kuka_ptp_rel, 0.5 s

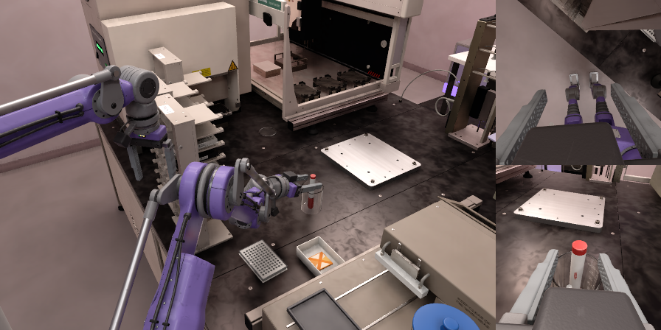R joints 1 52 134 -62 38 70, 761 -316 118, 76 -55 -34, -59 -81 -1, 50. L joints -21 3 89 -1 86 21, 413 22 330, 0 0 -100, 0 -100 0, 80. Torso joints 332. Camera -244 -407 875, 79 24 -57, 27 -96 -3

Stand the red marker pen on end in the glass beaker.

R: PTP_REL {A1 -2.93, A2 -9.22, A3 1.47, A4 -1.62, A5 2.61, A6 2.11}
